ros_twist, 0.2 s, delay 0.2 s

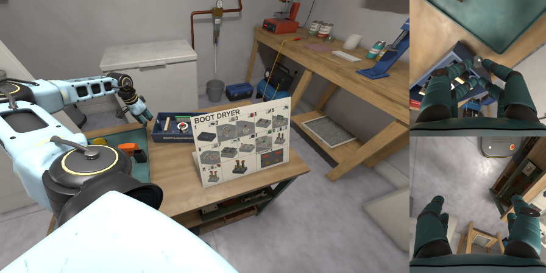R 382 -260 313, 0 0 -100, 0 100 0, 112, tips 19 -66 131, 19 66 131, -19 66 131, -19 -66 131. L 320 636 112, 17 2 -98, -7 100 0, 14, tips 18 15 131, 19 -15 131, -19 -8 129, -19 9 129. Base. Head 42 48. Camera 110 54 606, 50 45 -74, 67 -74 0

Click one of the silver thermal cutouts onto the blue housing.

right_twist: {linear: {x: 0.000, y: 0.000, z: 0.000}, angular: {x: 0.00, y: 0.00, z: 0.00}}
right_gripper: {position: 0.112}
right_thumb: {thumb_x: 0.000, thumb_y: 0.000, thumb_z: 0.000}
right_index: {index_x: 0.000, index_y: 0.000, index_z: 0.000}
right_middle: {middle_x: 0.000, middle_y: 0.000, middle_z: 0.000}
right_ring: {ring_x: 0.000, ring_y: 0.000, ring_z: 0.000}
left_twist: {linear: {x: 0.099, y: -0.103, z: -0.004}, angular: {x: -0.02, y: -0.01, z: -0.06}}
left_gripper: {position: 0.000}
left_thumb: {thumb_x: 0.000, thumb_y: 0.000, thumb_z: 0.000}
left_index: {index_x: 0.000, index_y: 0.000, index_z: 0.000}
left_middle: {middle_x: 0.000, middle_y: 0.000, middle_z: 0.000}
left_ring: {ring_x: 0.000, ring_y: 0.000, ring_z: 0.000}
cmd_vel: {linear: {x: 0.000, y: 0.000}, angular: {z: 0.00}}
head: {pan: 0.00, tilt: 0.00}
